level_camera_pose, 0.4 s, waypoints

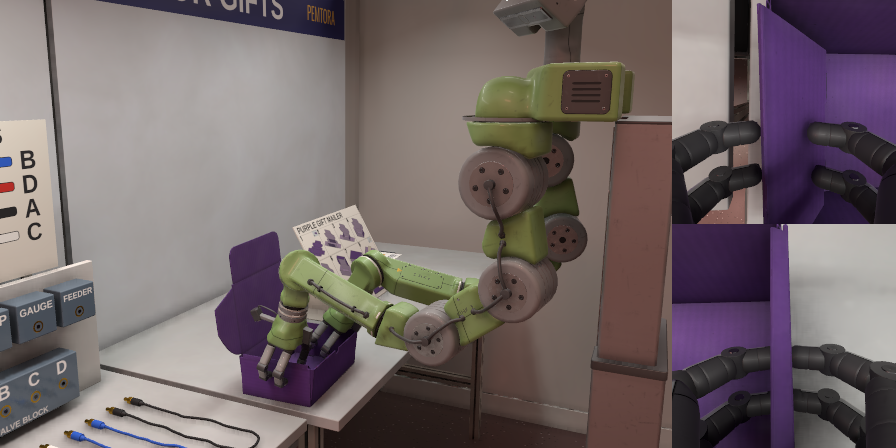R -40 614 1509, -48 85 21, 39 0 92, 4, tips 18 -10 129, 18 10 130, -18 10 130, -18 -11 128. L -115 585 1292, -17 97 18, 43 -10 90, 31, tips 19 23 131, 18 -24 130, -18 -24 131, -18 29 130. Base. Camera 635, 0 20 98, 100 0 0
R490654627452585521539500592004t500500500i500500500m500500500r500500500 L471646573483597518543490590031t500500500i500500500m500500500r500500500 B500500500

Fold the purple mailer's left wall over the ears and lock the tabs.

R490654627451585521540500592000t500506496i500489493m500488492r500509494 L468652573456588520541500591036t500504500i500498500m500508500
